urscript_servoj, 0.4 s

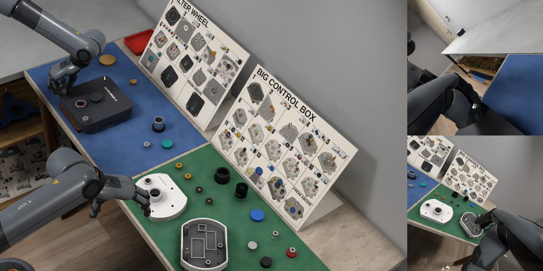R joints 77 120 -63 120 -78 60 -156, 465 -316 1096, 0 0 -100, 100 0 0, 96, tips 17 -13 122, 29 106 123, 6 107 125, -18 107 121. L joints -67 147 56 97 132 -97 -158, 443 332 927, 0 0 -100, 98 -18 0, 8, tips 16 -34 123, 24 -58 124, 6 -60 125, -14 -43 56. Torso joints 601. Base. Camera 291 -1117 2180, 30 64 -71, 93 -35 8
servoj([1.3425, 2.0980, -1.1063, 2.1016, -1.3699, 1.0504, -2.7159]) # right
rq_move(0) # right
set_thumb([0.017, -0.013, 0.122]) # right
set_index([0.029, 0.106, 0.123]) # right
set_middle([0.006, 0.107, 0.125]) # right
set_ring([-0.018, 0.107, 0.121]) # right
servoj([-1.1642, 2.5614, 0.9801, 1.6930, 2.3114, -1.6903, -2.7630]) # left
rq_move(233) # left
set_thumb([0.016, -0.034, 0.123]) # left
set_index([0.024, -0.058, 0.124]) # left
set_middle([0.006, -0.060, 0.125]) # left
set_ring([-0.014, -0.043, 0.056]) # left
set_torso([0.601])
set_base([0.000, 0.000, 0.0000])

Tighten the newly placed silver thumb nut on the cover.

servoj([1.3430, 2.1005, -1.1070, 2.1003, -1.3666, 1.0499, -2.7197]) # right
servoj([-1.1487, 2.5627, 0.9823, 1.7435, 2.2449, -1.6927, -2.8505]) # left
rq_move(255) # left
set_thumb([0.020, -0.069, 0.105]) # left
set_index([0.023, -0.038, 0.115]) # left
set_middle([0.006, -0.040, 0.114]) # left
set_ring([-0.013, -0.043, 0.056]) # left
set_base([0.000, 0.000, 0.0002])
